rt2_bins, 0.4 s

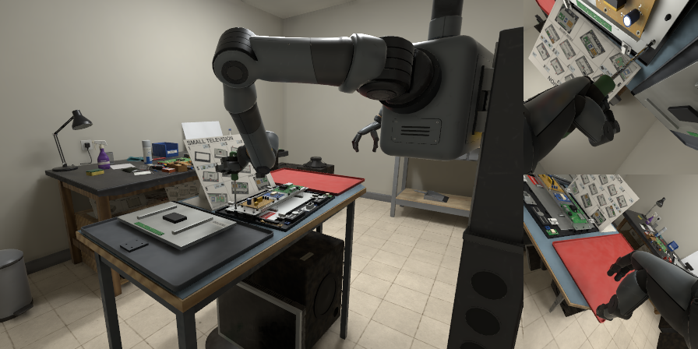R 469 -516 184, 0 0 -100, 84 54 0, 63, tips 16 7 123, 27 86 125, 6 86 125, -16 86 121. L 642 251 171, 65 73 -22, -63 68 38, 0, tips 23 -35 94, 25 -41 68, 6 -39 66, -13 -37 59. Base. Camera -165 803 370, 70 -68 -22, -70 -72 -1

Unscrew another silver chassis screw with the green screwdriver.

0 128 128 128 128 128 128 90 128 128 128 128 128 128 128 128 128 128 128 128 116 137 128 129 127 187 255 128 128 128 128 128 128 128 128 128 128 128 128 128 128 128
